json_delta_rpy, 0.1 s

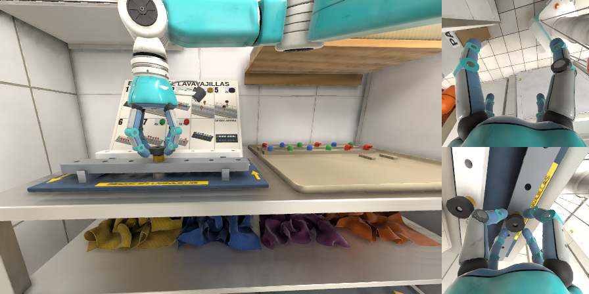R 460 -109 70, 0 1 -100, -54 84 1, 40, tips 0 -26 123, 26 0 123, 0 27 123, -27 0 123. L 296 340 127, 0 0 -100, 0 -100 0, 126, tips 0 73 123, 73 0 123, 0 -73 123, -73 0 123. Base. Head -34 12. Camera 155 -52 131, 81 -55 -20, -56 -83 0

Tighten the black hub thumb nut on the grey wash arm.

{"right": {"position": {"x": -0.7, "y": 0.5, "z": 0.1}, "rotation": {"roll": 0.0, "pitch": 0.0, "yaw": 11.7}}}
